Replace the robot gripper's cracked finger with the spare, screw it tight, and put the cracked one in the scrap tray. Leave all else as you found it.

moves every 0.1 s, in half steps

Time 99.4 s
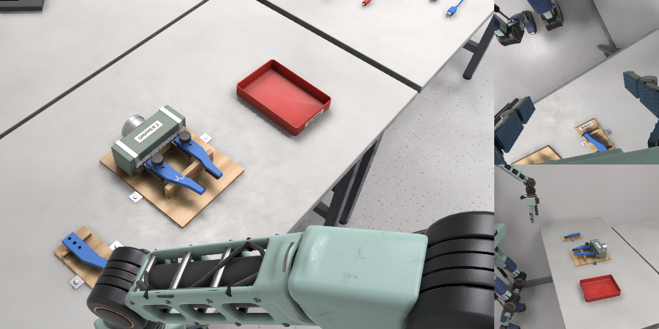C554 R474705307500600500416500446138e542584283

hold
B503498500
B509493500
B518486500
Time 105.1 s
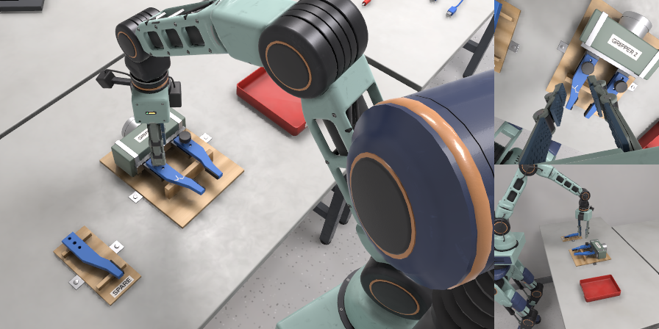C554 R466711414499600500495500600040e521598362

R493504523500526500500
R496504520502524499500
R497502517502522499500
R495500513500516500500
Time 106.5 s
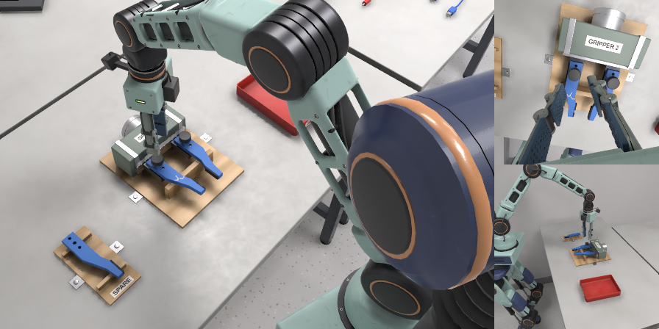C554 R464712420500600500522500598040e517602364

R496522497500516500500
R495534498500524500500
R495540498501528502500
R496544497501526502500
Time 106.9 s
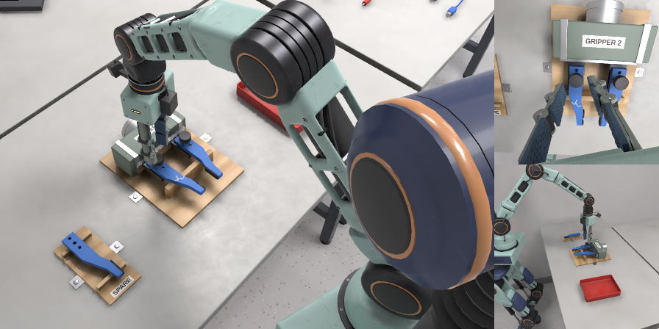C554 R463720420500600500540500592040e514604364

R497542499500522500500
R497538499
R497528499
R499516498
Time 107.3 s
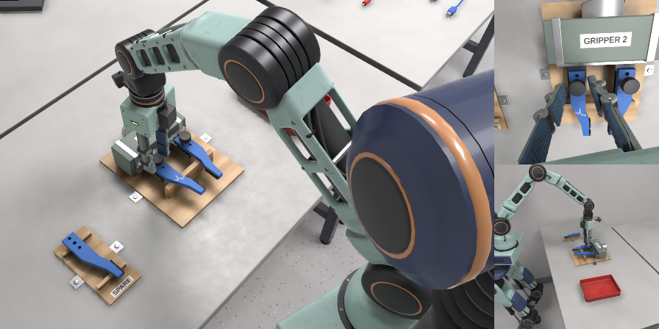C554 R463727420500600500546500589040e511608366

R500504500
hold
hold
R503500501502502499475
hold
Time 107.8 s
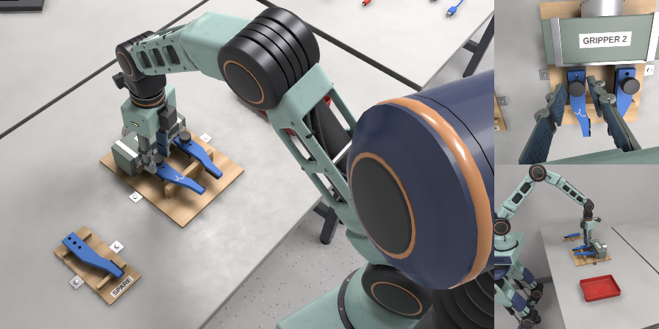C554 R463728420500600501547499588033e511608366

hold
hold
hold
R500500500500488500500
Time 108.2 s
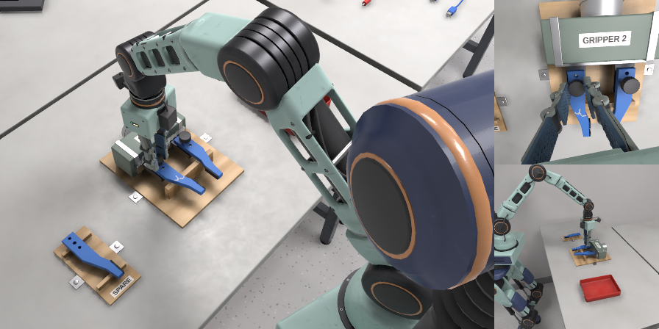C554 R463728420500600501546499589024e511608365

R501500502500472500500
R501500502500450500500
R501500502500432500500e521496521
R501500502500414500500
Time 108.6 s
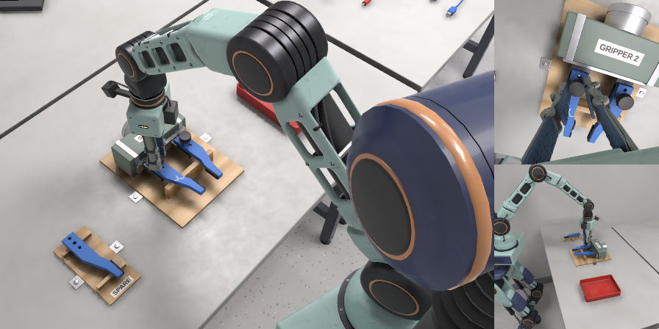C554 R463728420500600501505499600024e513607368

R500500500500404500500
R500500500500398500500
R500500500500398500500
R500500500500396500500
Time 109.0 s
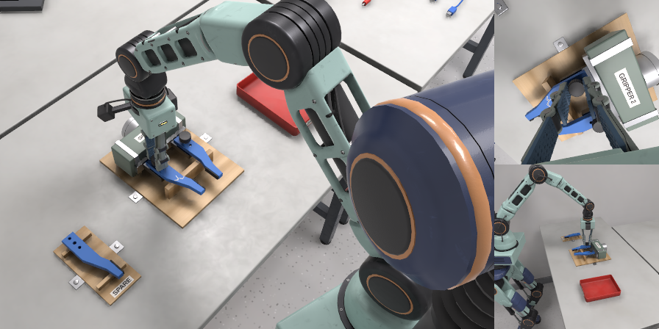C554 R463728420499600501435499576024e517607373

R500500500500396500500
R500500500500396500500
R500500500500396500500
R500500500500396500500
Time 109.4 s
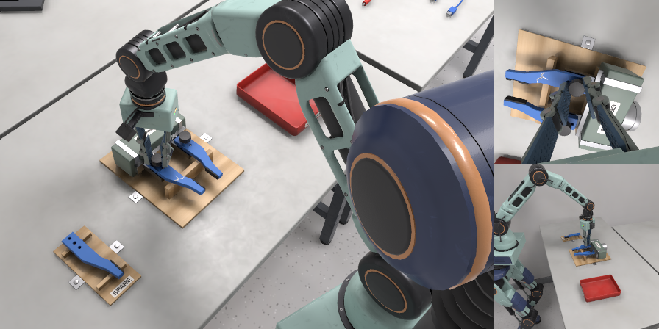C554 R463728420499600500400499507024e522607378

R500500500500396500500e523506529
R500500500500396500500
R502500499500398500500
R502500499499396498500
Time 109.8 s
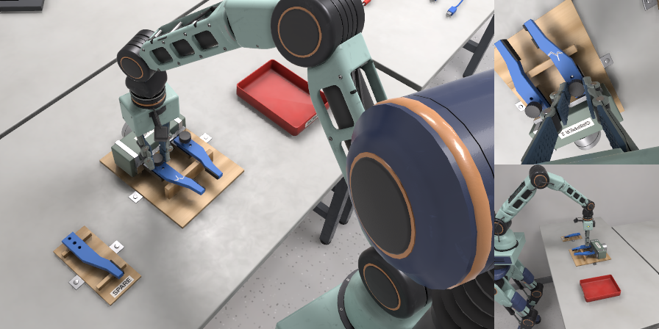C554 R463728420499600500425499434024e527608384

R502500499501396497500
R502500499502396499500
R502500499502396499500e523514529
R502500499501396497500
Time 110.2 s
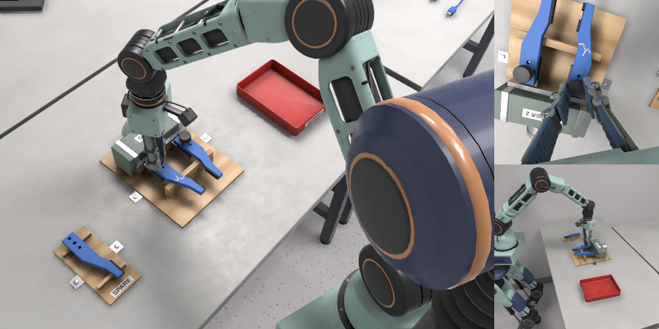C554 R463727420500600500493500400024e531611389

R502500499501396497500
R502500499502394499500
R503500501500396500500
R503500501500396500500
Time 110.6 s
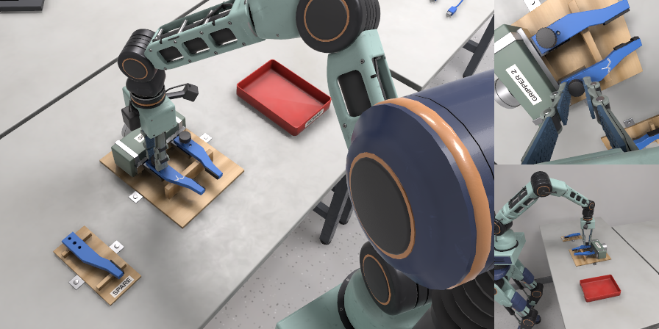C554 R463727420500600500567500426024e535614395

R503500501502398499500
R501500502502398499500
R501500502500400500500e520524528
R501500502500408500500
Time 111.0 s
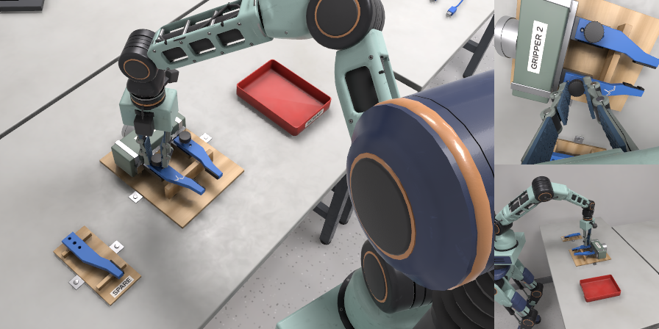C554 R463727420500600500600500492024e539619400

R501500502500424500500
R501500502500444500500
R501500502500464500500
R501500502500482500500
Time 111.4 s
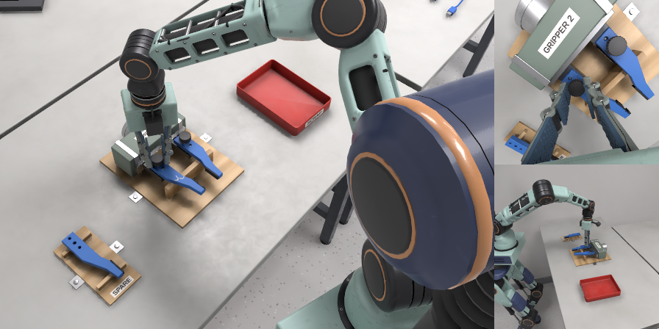C554 R463727420500600501596500529024e542621403

hold
hold
R500500500500488500500
R500498500500476500500
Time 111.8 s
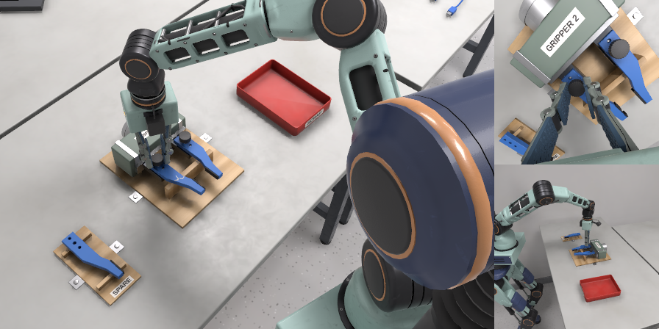C554 R463727420500600500593500537024e542622403

R501498502500470500500
R501498502502466499500
R501498502502464499500
R501496502500464500500e507512510
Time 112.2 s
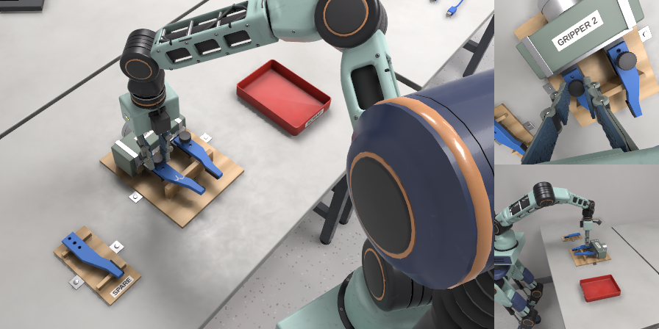C554 R463727420500600501580500559024e543623404

R500496500500462500500
R500496500502462499500
R500494500502464499500
R501494502500464500500
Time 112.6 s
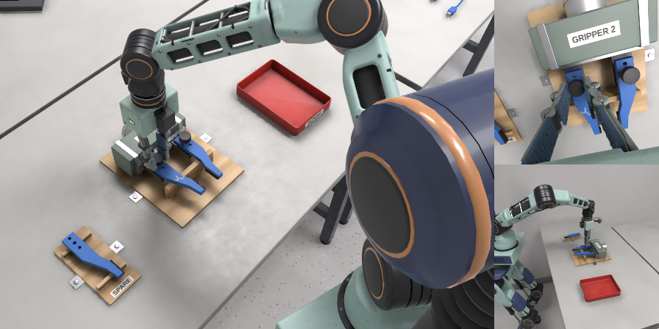C554 R463727420500600501561500579024e544625406

R500492500500466500500
R500492500502472499500
R500492500502484499500
hold
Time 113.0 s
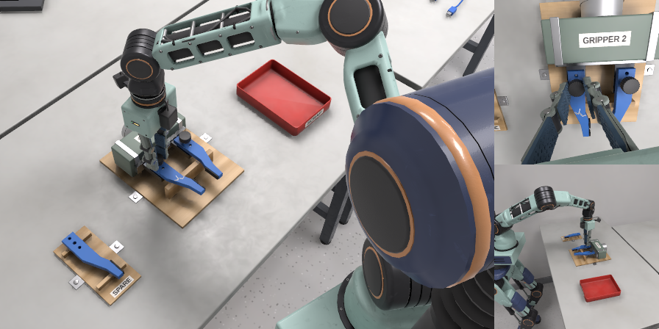C554 R463727420500600501547500589024e545627407

hold
R500492500500500500515
R500492500500500500514
hold
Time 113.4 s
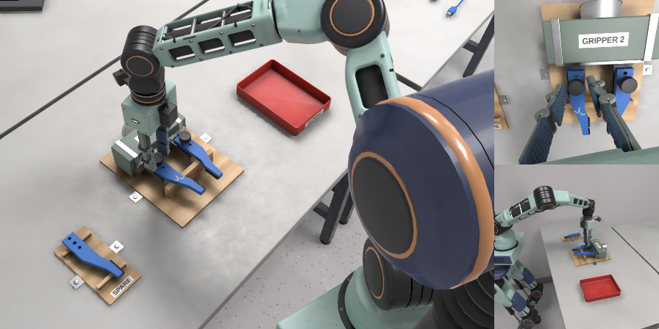C554 R463726420499600501547500588038e545626407

hold
R502504499502502499500
R502504499502514499500
R500504500500528500500
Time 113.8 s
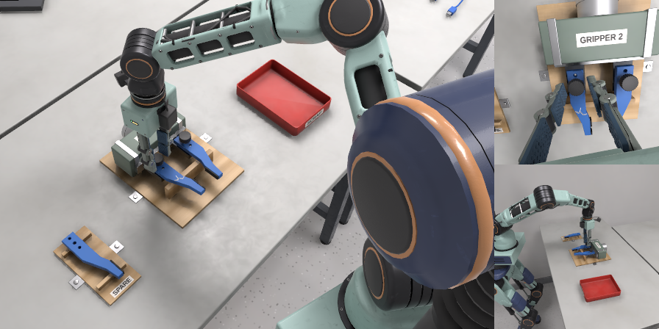C554 R463727420500600501553499585038e545626407

R498504501498548501500e496496495
R500502500500568500500
R500500500500584500500
R501500497500598500500
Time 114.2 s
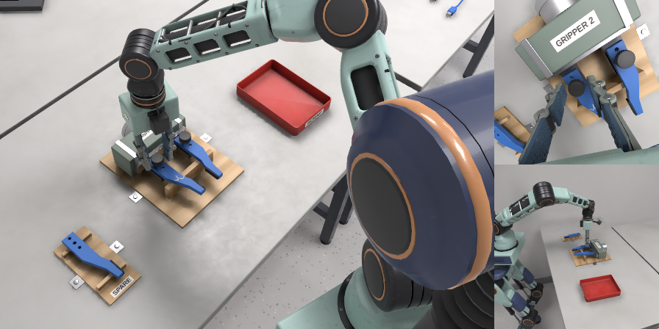C554 R463727420500600501589500545038e543623404

R500500500500602500500e487480482
R500500500500604500500
R501500502500604500500
R500498500500604500500
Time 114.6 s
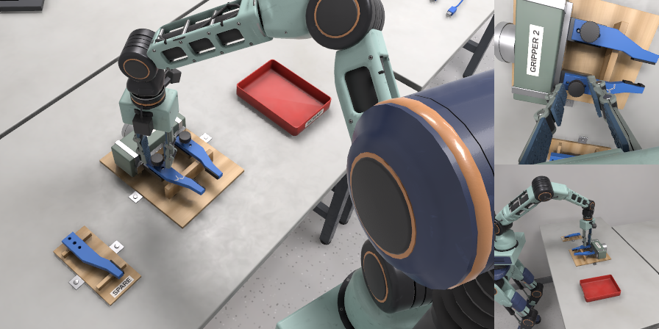C554 R463727420501600501595500469038e539618400

R500498500501602502500
R500500500501604502500
R500500500500602500500
R500500500498602501500
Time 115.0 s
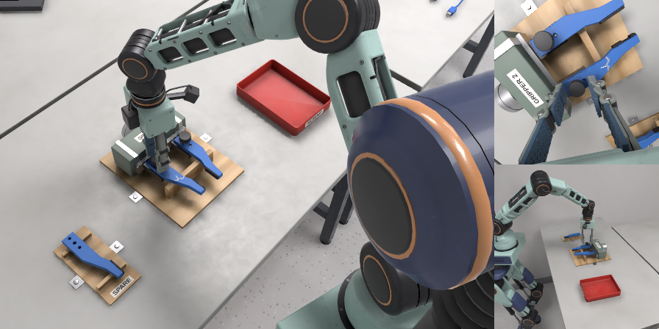C554 R463727420500600500546500411038e535613394

R500500500498602501500e484488481
R500500500500604500500
R500500500500604500500
R499500498500604500500
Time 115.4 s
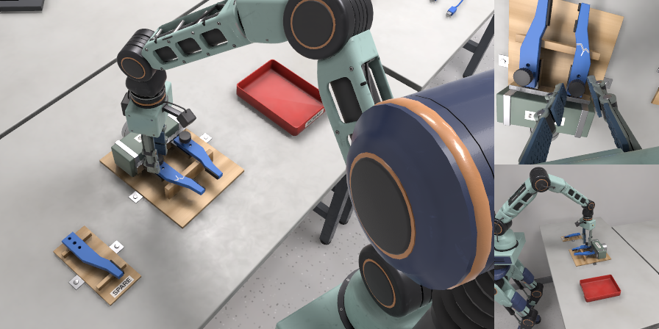C554 R463727420500600500469500405038e531610389

R500500500500604500500
R500500500500604500500
R501498502500602500500e484492481
R500500500500602500500
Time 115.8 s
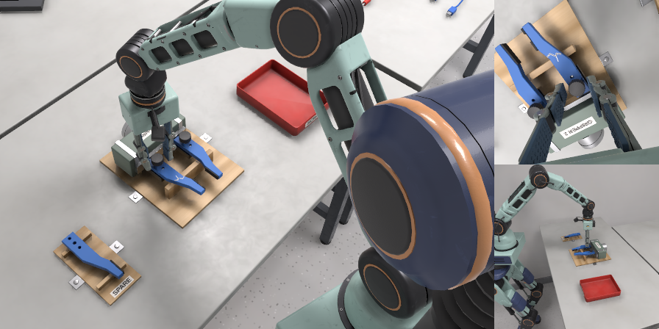C554 R463727420500600500411500455038e526608383

R501502502500604500500
R500500500500602500500
R500498500500604500500
R500500500500604500500
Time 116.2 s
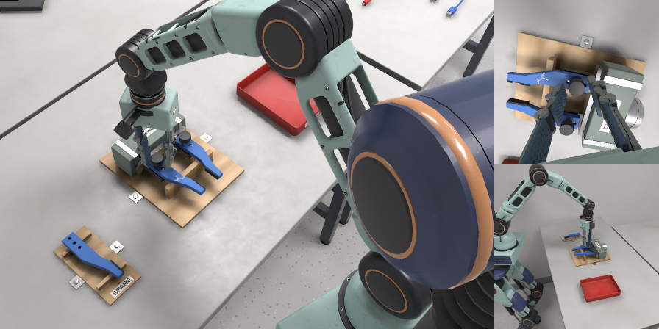C554 R463727420500600500405500531038e522607378

R500500500500602500500
R500500500501604502500
R500500500500602500500
R500500500500602500500e484502481
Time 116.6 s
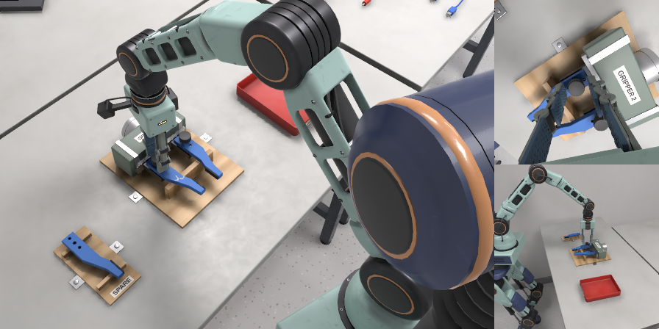C554 R463727420499600500454500589038e517607373

R499502498500604500500
R501500497500600500500
R500500500500592500500
R500500500500576500500
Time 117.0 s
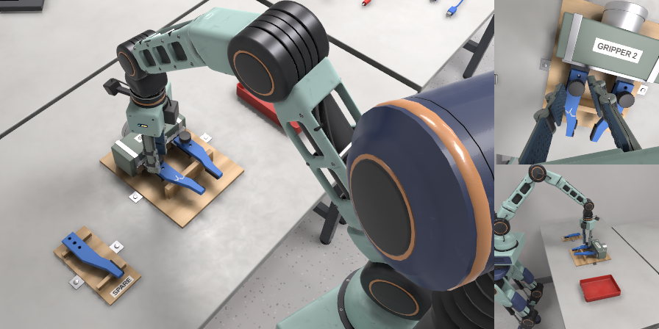C554 R463727420499600501524500597038e513607368

R500500500500554500500
R502500499500538500500
R502502499500518500500
hold
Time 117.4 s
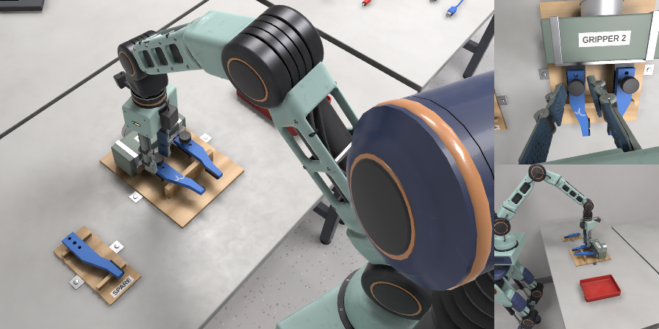C554 R463727420499600501547500589038e512607366

R498500501502500499500
hold
hold
R500500500500500500477
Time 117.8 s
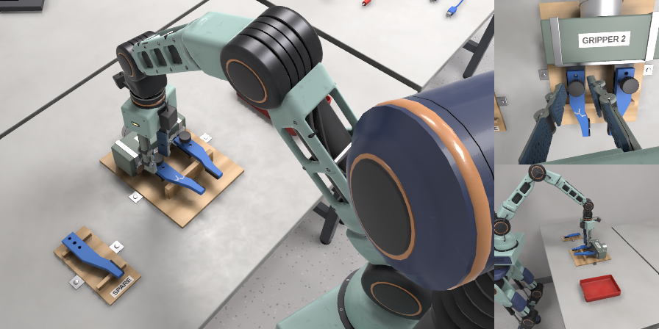C554 R463727420500600501547499588038e511607366

hold
hold
hold
hold
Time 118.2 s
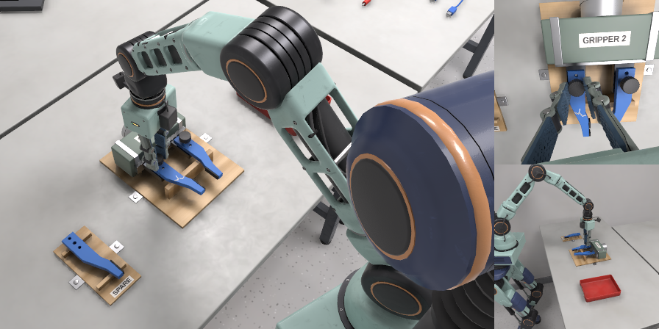C554 R463727420500600501547499588024e511607366

hold
R500500500500498500500
R500498500500486500500
R500498500500470500500
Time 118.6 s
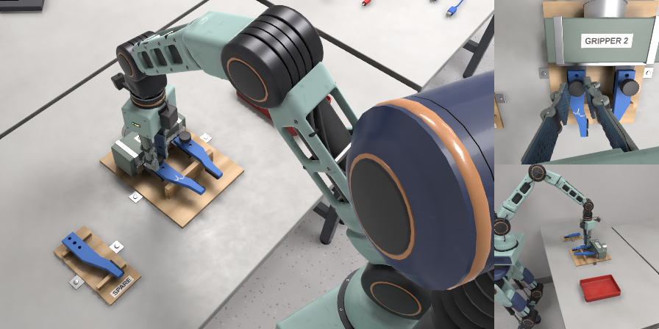C554 R463727420500600501540499592024e512607366

R500498500500452500500
R500498500500434500500
R500498500500414500500
R500498500499402498500
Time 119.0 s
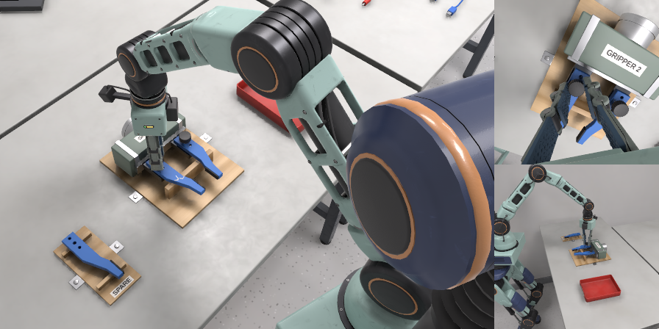C554 R463727420499600501486499599024e514607369

R500498500499400498500e523498529
R500498500500398500500
R500498500500396500500
R500498500500396500500
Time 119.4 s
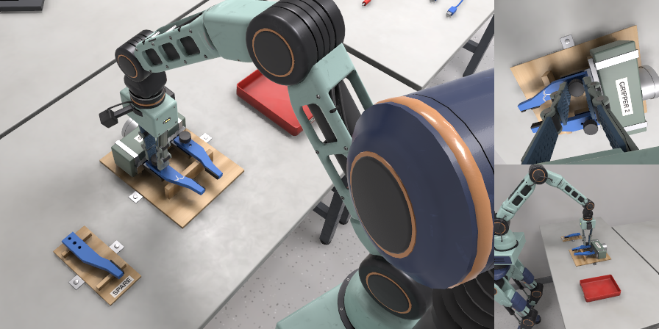C554 R463727420500600501420499560024e519607375

R500498500500396500500
R500500500500398500500
R500500500500398500500
R500500500500396500500
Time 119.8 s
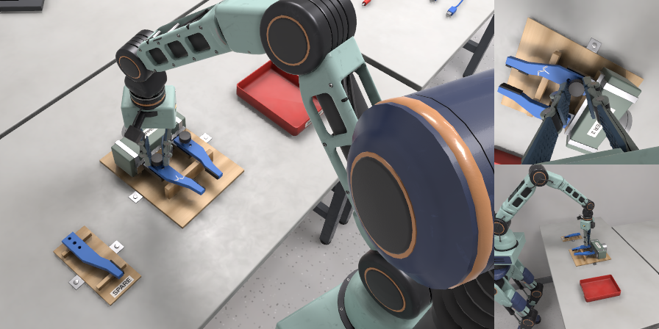C554 R463727420499600501401499487024e523607379

R500498500499396498500
R500498500499396498500e525510528
R502498499499398498500
R502500499499398498500
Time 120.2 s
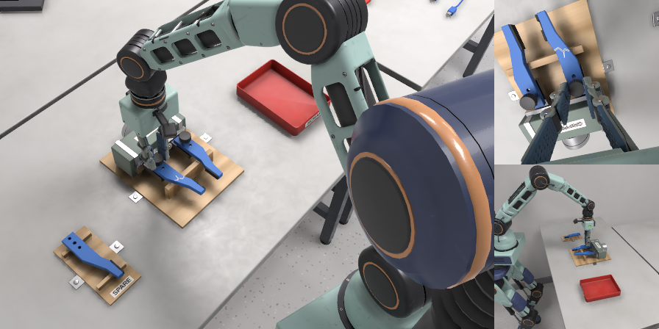C554 R463727420499600500439500421024e528609385

R500500500499396498500
R500500500501396497500
R502500499502398499500
R502500499500396500500
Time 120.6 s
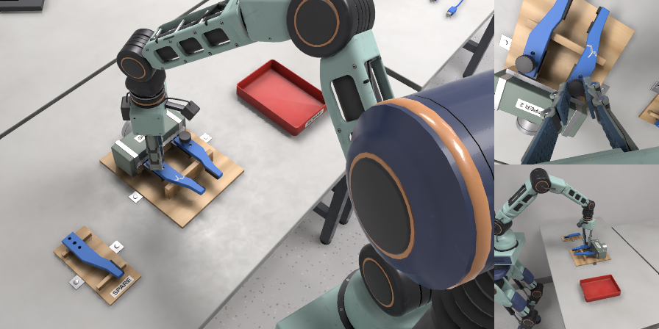C554 R463727420500600500513500401024e532611390

R503500501500396500500e523518529
R501500502502396499500
R501500502502396499500
R501500502500396500500
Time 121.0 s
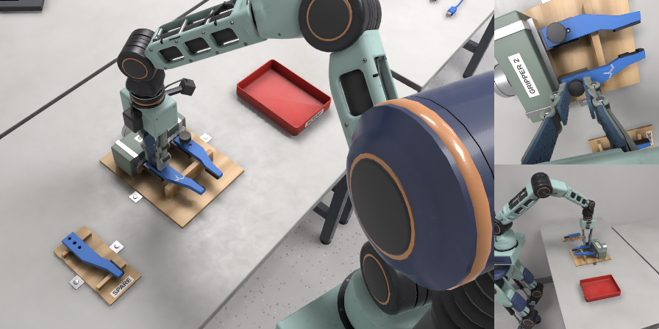C554 R463727420500600500579500439024e536615396

R501500502500396500500
R503500501500398500500e522522527
R503500501500396500500
R503502501500396500500
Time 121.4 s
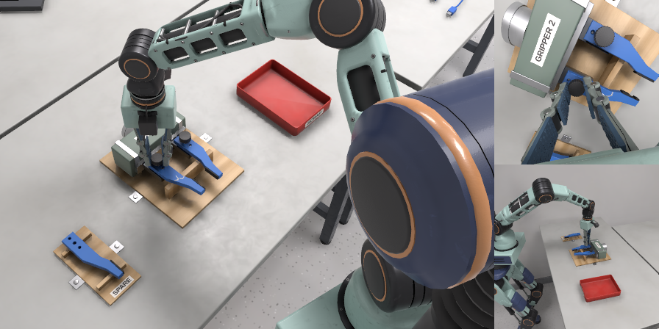C554 R463727420500600500599500513024e541620401

R501502502500396500500
R501500502500398500500
R503500501500408500500e517526521
R503500501500424500500
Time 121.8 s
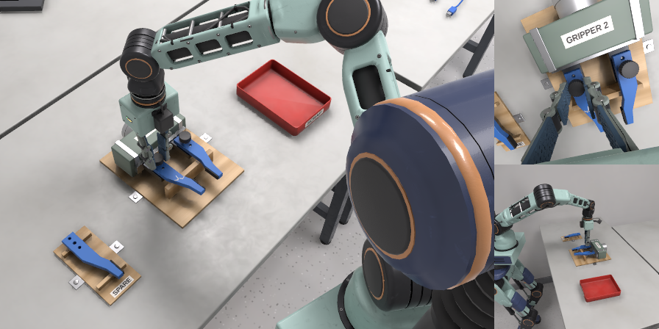C554 R463727420500600501566500575024e544625406

R503496501502442499500
R501494502502462499500
R501492502500482500500
hold
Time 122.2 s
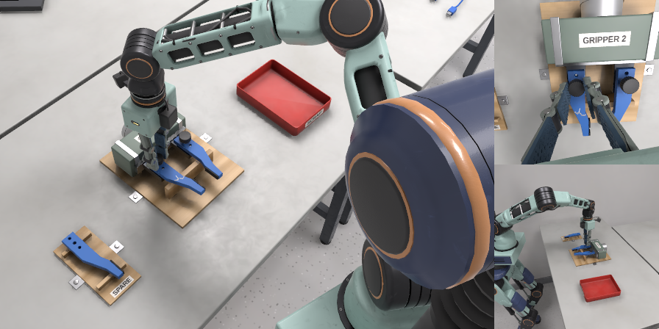C554 R463727420500600500546500589024e545627408

hold
R501492502502500499515
R501492502502500499514
hold
R501492502500502500500
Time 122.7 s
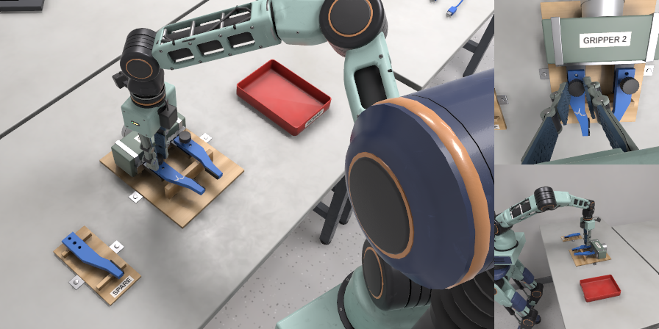C554 R463727420500600501546500589024e545627408

hold
hold
hold
hold
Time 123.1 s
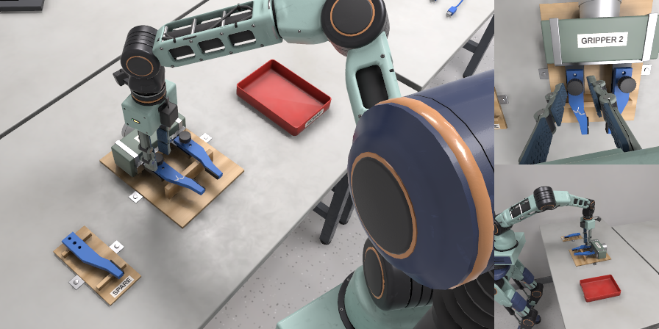C554 R463726420500600501546499589038e545627407

R499502498500504500500
R501504497500514500500
R501506497500528500500
R499504498500548500500
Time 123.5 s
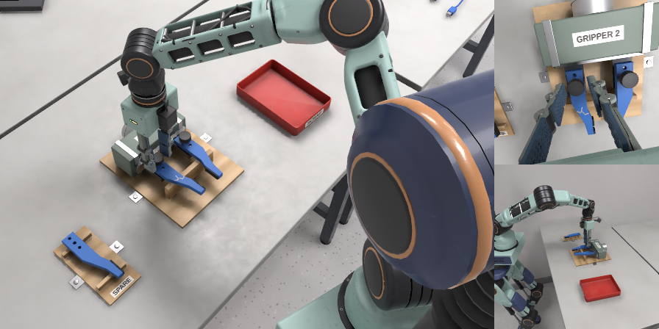C554 R463727420500600501559499580038e545626407

R498502501500568500500
R498500501500586500500e490484487
R500500500500596500500
R500500500500602500500
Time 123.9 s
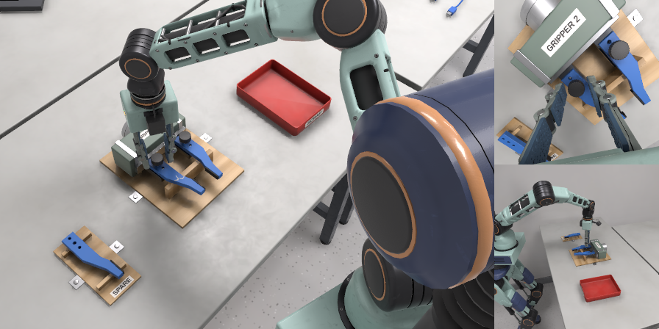C554 R463727420500600501596500526038e542622404

R500500500500602500500
R499498498501602502500
R502498499500602500500
R502498499500602500500e485482478
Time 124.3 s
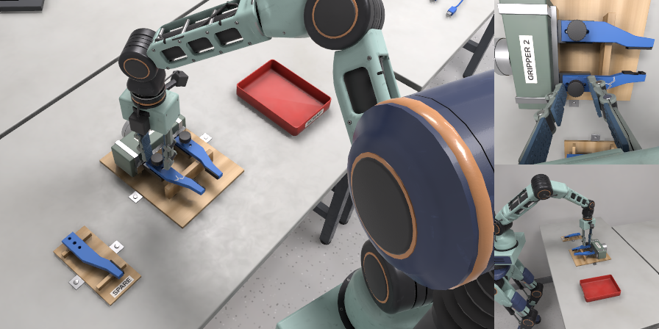C554 R463727420500600500587500451038e538616398

R498500501500602500500
R500500500500604500500
R500500500500604500500
R500500500500602500500
